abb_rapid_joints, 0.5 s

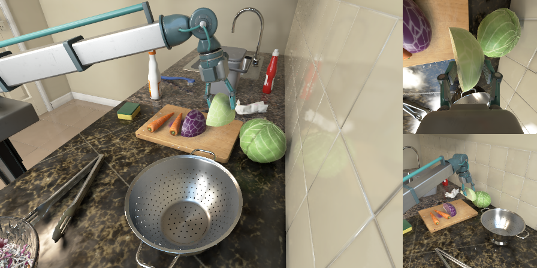R joints -16 105 224 224 -6 -88 -71, 964 235 181, 30 -2 -95, 95 -6 30, 57. Torso joints 580. Camera 1066 -327 484, -23 77 -59, 95 30 3
MoveAbsJ [-15.8,104.6,223.8,223.8,-5.8,-87.8,-71.4], vmax, fine, tool0;
g_MoveTo 56.6;
Set_torso [580.0];

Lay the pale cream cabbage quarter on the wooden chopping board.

MoveAbsJ [-20.4,98.7,217.2,217.2,-8.5,-79.7,-65.5], vmax, fine, tool0;
g_MoveTo 44.4;
